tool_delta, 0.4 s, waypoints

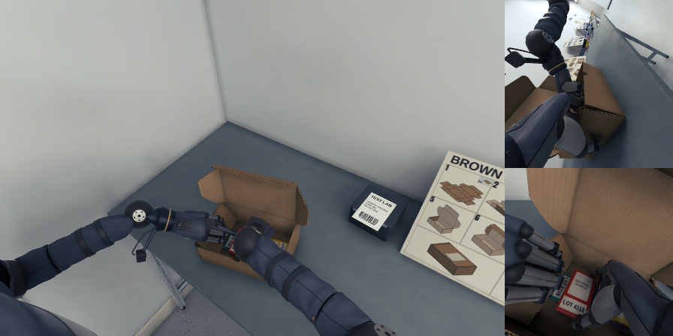R -79 780 502, -24 96 10, 38 -1 93, 57, tips 15 -3 125, 16 94 127, 6 44 63, -10 42 57, -22 41 51. L -176 765 517, 43 82 37, -87 27 42, 42, tips 14 -17 124, 21 -74 126, 4 -73 125, -12 -68 121, -28 -71 109. Base. Camera 1655, -6 69 72, 100 9 0

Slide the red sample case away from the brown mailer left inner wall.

R497499507501499500485t502543498i502462498m500500500r500500500l501499501 L496507505507488502458t504465489i499518495m500509497r500500500l500500500 B500500500
